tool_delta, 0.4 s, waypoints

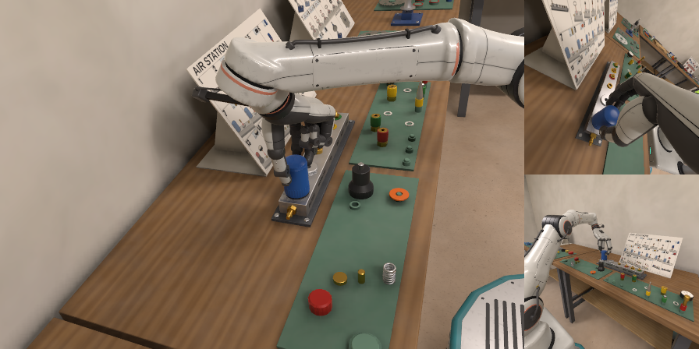R -1 495 706, 0 100 0, 48 0 88, 52, tips 22 29 176, 34 103 178, 8 103 178, -14 61 79, -31 60 72. Base. Camera 598, -8 58 81, 99 13 0

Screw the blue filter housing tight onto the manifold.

R499500500500500481503t500499500i500502500m501503500r500498506l501496510 B500500500
